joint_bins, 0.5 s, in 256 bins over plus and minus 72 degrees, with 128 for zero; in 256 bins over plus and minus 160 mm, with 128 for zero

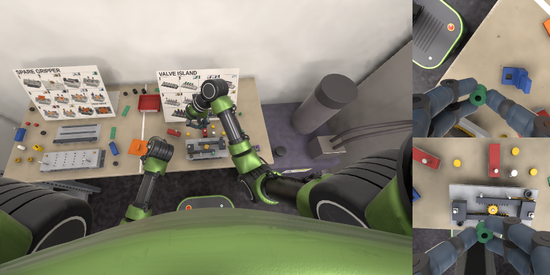R joints -22 9 104 40 -102 116, 461 5 241, -3 -2 -100, 16 -99 1, 5, tips 0 -11 145, 12 11 146, -12 11 146. L joints -19 -21 116 -32 -70 -124, 371 182 129, 0 0 -100, 84 54 0, 5, tips 0 12 144, 12 -12 146, -12 -10 146. Torso joints 844. Base. Head -4 67. Camera 91 -4 965, 39 -3 -92, -7 -100 0

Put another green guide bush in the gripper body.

128 131 95 127 138 100 0 128 128 128 128 128 128 128 128 128 128 128 128 128 128 128 0 128 128 128 128 128 128 128 128 128 128 128 128 128 128 128
